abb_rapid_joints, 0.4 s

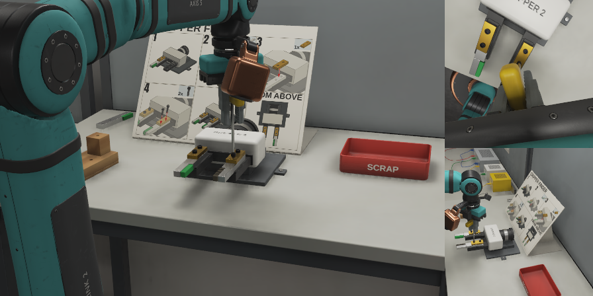R joints 11 -11 106 0 85 133, 534 -91 156, 0 -1 -100, 59 -81 0, 17. Base. Camera -666 -395 536, 91 25 -34, 26 -97 -2
MoveAbsJ [10.7,-11.2,106.0,-0.3,85.0,133.0], vmax, fine, tool0;
g_MoveTo 17.4;
Set_base [0.0,0.0,0.0];

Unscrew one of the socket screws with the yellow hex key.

MoveAbsJ [10.8,-11.1,106.6,-0.1,84.6,166.2], vmax, fine, tool0;
g_MoveTo 0.0;
Set_base [0.1,0.0,0.0];
